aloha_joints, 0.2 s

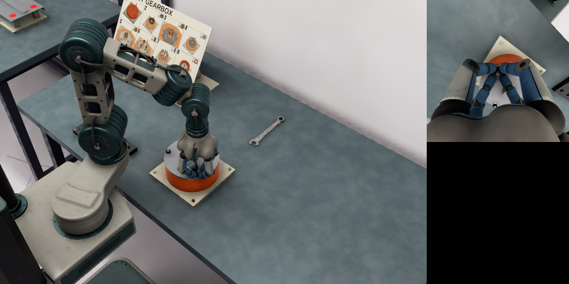R joints -23 75 -7 135 0 52 -131, 368 -134 956, 0 0 -100, 19 98 0, 18, tips 0 -18 158, 18 0 157, 0 19 157, -18 0 157. Torso joints 590. Base. Camera -242 -740 1966, 52 46 -72, 67 -74 0
[-0.394, 1.304, -0.122, 2.358, -0.004, 0.907, -2.288, 0.11, 0.000, -0.018, 0.158, 0.018, 0.000, 0.157, 0.000, 0.019, 0.157, -0.018, 0.000, 0.157, 0.590, 0.000, 0.000, 0.000]

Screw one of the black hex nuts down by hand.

[-0.352, 1.253, -0.147, 2.383, -0.003, 0.908, -2.804, 0.11, 0.000, -0.019, 0.158, 0.019, 0.000, 0.157, 0.000, 0.018, 0.157, -0.018, 0.000, 0.157, 0.590, 0.000, 0.000, 0.000]
